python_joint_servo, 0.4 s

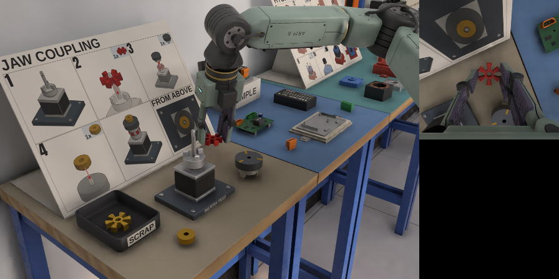R joints 35 101 -80 115 -91 93 86, 682 171 909, 26 -2 -97, -9 -100 0, 40. Torso joints 619. Camera -57 602 1322, 78 -44 -45, -50 -87 -1
arm.servo_j([0.612, 1.769, -1.400, 2.014, -1.580, 1.621, 1.499])
arm.gripper.move(0.040)
torso.move(0.619)

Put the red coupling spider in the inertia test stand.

arm.servo_j([0.611, 1.801, -1.351, 1.989, -1.532, 1.649, 1.473])
arm.gripper.move(0.030)
